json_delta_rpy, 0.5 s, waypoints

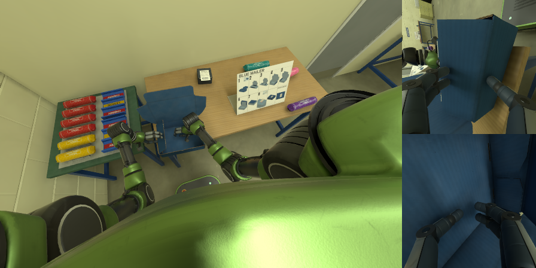R 495 20 29, 24 64 -73, 24 69 68, 20, tips 0 -19 145, 12 18 146, -12 18 146. L 472 148 101, -6 -81 -58, 5 58 -82, 67, tips 0 41 145, 12 -43 146, -12 -42 146. Base. Camera 86 -16 893, 39 -12 -91, -30 -95 0

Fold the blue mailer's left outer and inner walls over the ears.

{"right": {"position": {"x": -1.8, "y": -1.6, "z": -11.4}, "rotation": {"roll": -0.2, "pitch": 0.4, "yaw": 0.0}, "grip": 0.40, "thumb": {"thumb_x": 0.0, "thumb_y": -30.7, "thumb_z": 3.3}, "index": {"index_x": 0.0, "index_y": 0.1, "index_z": -0.2}, "middle": {"middle_x": 0.0, "middle_y": -0.4, "middle_z": -0.1}}, "left": {"position": {"x": -0.2, "y": -12.0, "z": -19.6}, "rotation": {"roll": 31.9, "pitch": -2.5, "yaw": -0.7}, "grip": 0.41, "thumb": {"thumb_x": 0.0, "thumb_y": -8.0, "thumb_z": -1.0}, "index": {"index_x": 0.0, "index_y": 7.0, "index_z": 0.0}, "middle": {"middle_x": 0.0, "middle_y": 8.0, "middle_z": 0.0}}, "base": {"forward": 0.0, "left": 0.1, "turn_left": 0.0}}
